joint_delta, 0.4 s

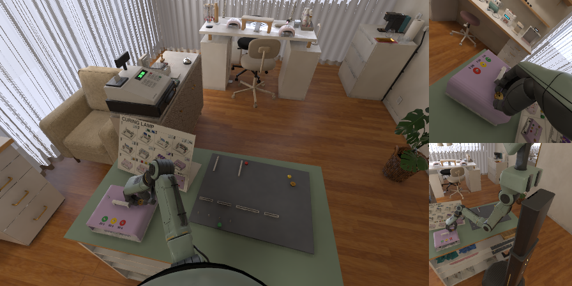R joints -11 18 88 33 -86 -57, 593 225 111, 0 3 -100, 32 95 3, 17, tips 20 39 148, 31 75 149, 8 75 149, -13 49 77. Torso joints 769. Base. Camera 110 -13 921, 69 -11 -72, -16 -99 0

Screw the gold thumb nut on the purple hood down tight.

R441419615312625848484t502518494i498490497m499489495r500500495 B500500500
